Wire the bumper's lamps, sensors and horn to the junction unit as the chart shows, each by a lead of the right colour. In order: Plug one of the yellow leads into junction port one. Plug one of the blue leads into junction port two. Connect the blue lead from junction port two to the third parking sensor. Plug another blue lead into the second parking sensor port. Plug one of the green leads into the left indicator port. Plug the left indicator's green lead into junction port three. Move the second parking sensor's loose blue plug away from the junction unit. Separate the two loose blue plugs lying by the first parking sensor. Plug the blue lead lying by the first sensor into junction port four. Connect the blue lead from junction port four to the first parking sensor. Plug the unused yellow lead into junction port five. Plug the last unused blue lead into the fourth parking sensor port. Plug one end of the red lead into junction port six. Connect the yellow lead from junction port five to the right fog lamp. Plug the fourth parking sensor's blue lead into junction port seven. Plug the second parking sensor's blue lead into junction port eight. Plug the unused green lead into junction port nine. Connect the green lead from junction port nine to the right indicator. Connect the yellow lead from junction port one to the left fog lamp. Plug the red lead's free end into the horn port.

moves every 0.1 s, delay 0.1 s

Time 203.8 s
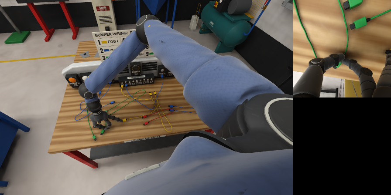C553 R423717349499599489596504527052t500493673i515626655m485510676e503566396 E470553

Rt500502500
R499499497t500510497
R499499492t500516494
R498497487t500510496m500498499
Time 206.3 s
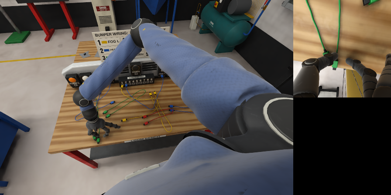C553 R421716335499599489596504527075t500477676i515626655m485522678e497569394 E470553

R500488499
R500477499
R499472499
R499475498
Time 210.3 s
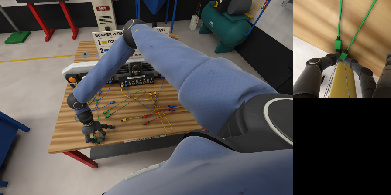C553 R418716326505598479581508558065t500483678i515626655m485516680e489568390 E470553

hold
hold
R502499501501504500500
R505498504501508500500
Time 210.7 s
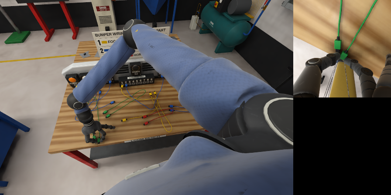C553 R418716326505598479581508558065t500484677i515626655m485515679e489568390 E470553

R509498508500511500500
R510498511500513500500
R511499512500513500500
R510500511500513500500
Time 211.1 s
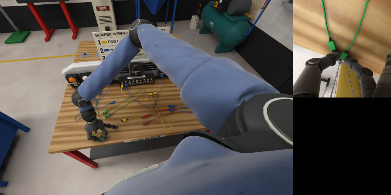C553 R421716329502598479589508545065t500484677i515626655m485515679e497570393 E470553

R509500510500512500500
R507499509500511500500
R504498505
R501498501500502500500e502498501
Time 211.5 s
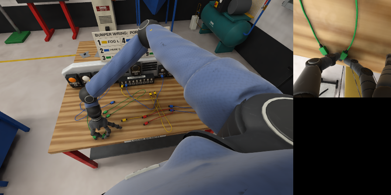C553 R425716334498598479596508528065t500484677i515626655m485515679e506571396 E470553

R499499499
hold
hold
Rt500491500m500508500
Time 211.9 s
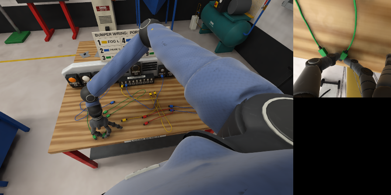C553 R425716335497598479596508526065t500484677i515626655m485515679e506571397 E470553

Rt500489499
Rt500490498m500508499
Rt500493500m500506500
Rt500500501m500501500
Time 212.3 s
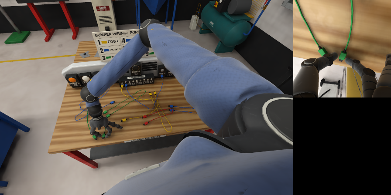C553 R425716335497598479596508526077t500474676i515626655m485522679e506571397 E470553

Rt500503501
hold
hold
hold
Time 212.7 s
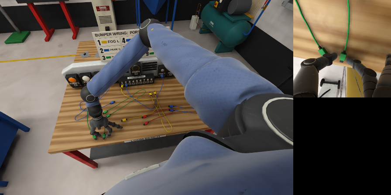C553 R425716335497598479596508526077t500475676i515626655m485523679e506571397 E470553

R500488499m500499499
R499478498500497500500
R497480498499490500500
R496489498498484500500
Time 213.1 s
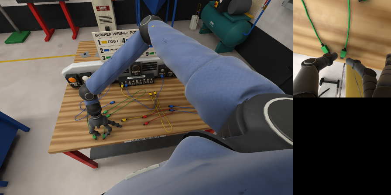C553 R425711335498598479595509530076t500476676i515626655m485522678e507568397 E470553

R496495498498483500500
R496497498498486499500
R498498499499492499500
hold
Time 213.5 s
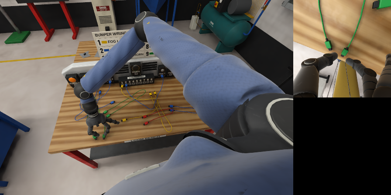C553 R424709334503597476586509549076t500476676i515626655m485522678e502563396 E470553

hold
hold
R502505502
R504511505
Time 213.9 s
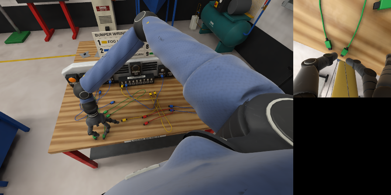C553 R424709335504597476586509550076t500476676i515626655m485522678e501563396 E470553

R504514504
R502513501
R501511499
R500508498
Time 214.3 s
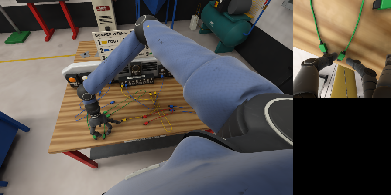C553 R425715336504597476586509550076t500476676i515626655m485522678e502567396 E470553

hold
R499500499
Rm500501501
hold
Rt500508500m500499501
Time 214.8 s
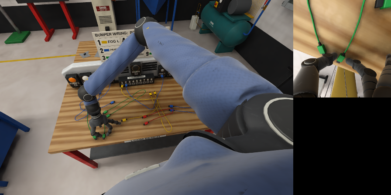C553 R425717337504597476586509550076t500476676i515626655m485522678e501568395 E470553

Rm500492501
Rt500507500
Rt500504500m500492501
Rt500505500m500491500
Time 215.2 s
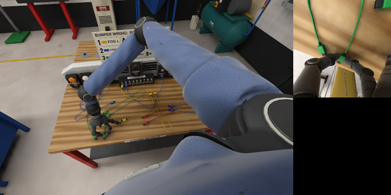C553 R425716337504597476586509550067t500482677i515626655m485517679e501568395 E470553

Rt500507499m500490499
Rt500508499m500489497
Rt500509497m500490495
Rt500509496m500493496
Rt500509495m500496497
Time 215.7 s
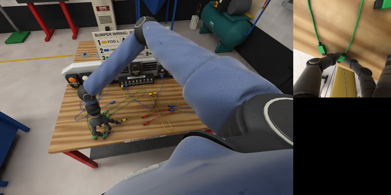C553 R425716337504597476586509550065t500484678i515626655m485516680e501568395 E470553

Rt500508494m500495497
Rt500507494m500494496
Rt500505496m500491496
Rt500503498m500488495
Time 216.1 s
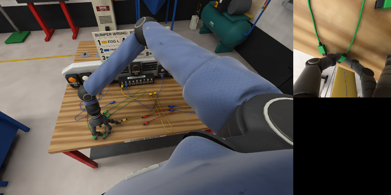C553 R425716337504597476586509550063t500486675i515626655m485518679e501568395 E470553

R500498498
R500490498
R499481499e503486502
R499475499e503482503
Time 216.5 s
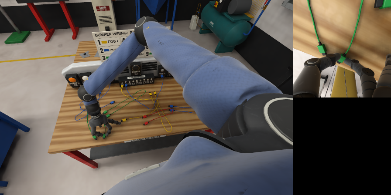C553 R425715336504597476586509550064t500484674i515626655m485517678e502567395 E470553

R500476498500500500500e504484503
R500484499
hold
hold
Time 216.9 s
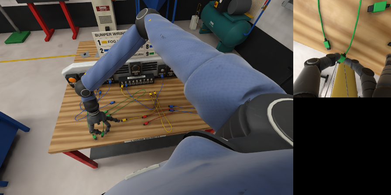C553 R425706337503597476586510550064t500484674i515626655m485517678e503561397 E470553

hold
R500499498
R499499499500501500500
R495498504500506500500
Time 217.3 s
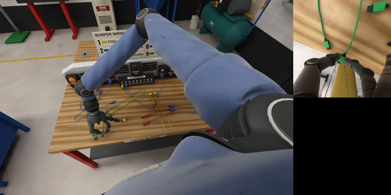C553 R425707336503597476586509550064t500484674i515626655m485517678e503561397 E470553

R490497510500513500500
R485497517500520499500
R481496523500525499500
R478496525500528500500
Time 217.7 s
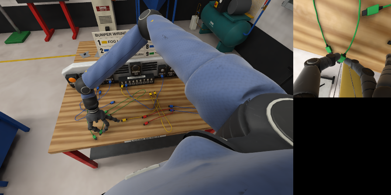C553 R421706341500597476594509534064t500484674i515626655m485517678e506563398 E470553

R477495526501530500500
R478496525500530499500
R477495525500529499500e506509500
R477495525500529500500e504508500
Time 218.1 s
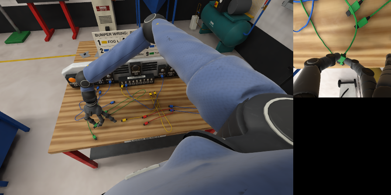C553 R412705352491597477599507491064t500484674i515626655m485517678e511567398 E470553

R477495525501530500500
R478496526500530500500
R478495525500529500500
R477495526500530500500
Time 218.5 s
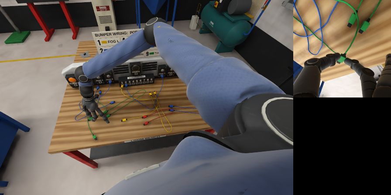C553 R402703364483597483586506450064t500484674i515626655m485516678e512571398 E470553

R477496525500530500500
R477496525500529500500
R477495525500529500500
R477495524500530500500e486507494
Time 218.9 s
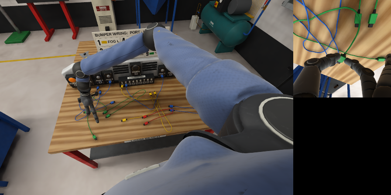C553 R392702376478597490556505418064t500484674i515626655m485516678e511576397 E470553

R477495524500530500500
R476495525500529500500
R477495525500529500500
R477495524501530500500
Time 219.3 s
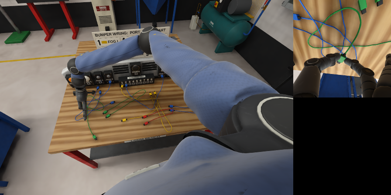C553 R382700387476597499516503401064t500484674i515626655m485516678e505579394 E470553

R476495525501530500500
R476496524500529500500
R476495524500529500500
R477495524501530500500
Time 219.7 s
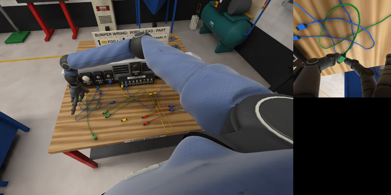C553 R372699399478597508472502404064t500484674i515626655m485516678e495582389 E470553

R476495524501530501500
R477496525501528501500
R478498525500526501500
R483502525501519500500
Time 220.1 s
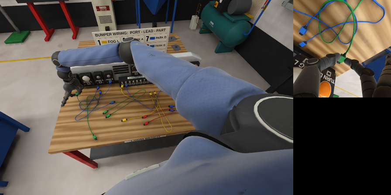C553 R362697410483597516434501425064t500484674i515626655m485516678e481585382 E470553

R487507525501512500500
R492511525
R495512522502501500500
R498507512502500500500
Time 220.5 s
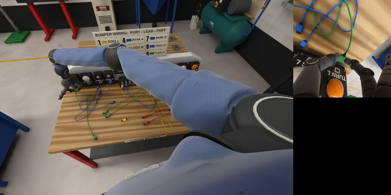C553 R357701422487597518420501440064t500484674i515626655m485516678e468586373 E470553

R499501503
hold
hold
hold
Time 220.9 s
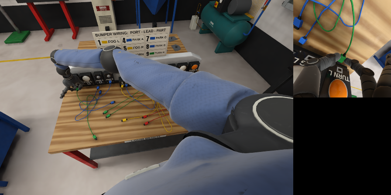C553 R356703425487597520420501440064t500484674i515626655m485516678e465587370 E470553

hold
hold
hold
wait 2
R495498501501500500500
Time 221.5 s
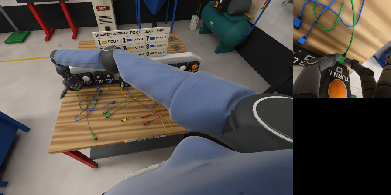C553 R356703425487597520420501440064t500484674i515626655m485516678e465587370 E470553

R489497504
R485498505502500499500
R487499506
R493502503
